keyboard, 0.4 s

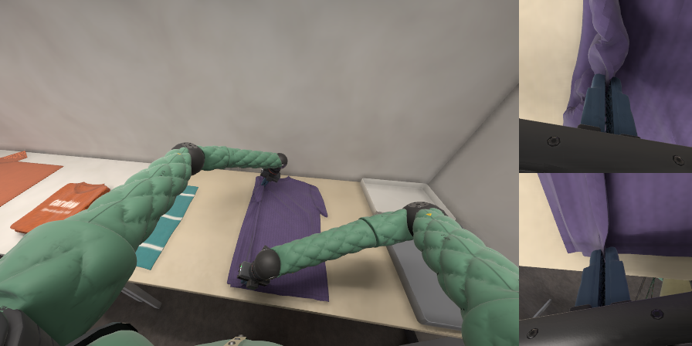R -60 774 236, -41 91 6, 90 42 -12, 3. L 25 765 769, -41 91 6, 90 41 -13, 4. Base. Camera 822, 0 66 75, 100 0 0

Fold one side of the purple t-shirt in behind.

R> d17 f13 s2 i1 j3 x1 L> d21 f16 s3 i1 j3 x2
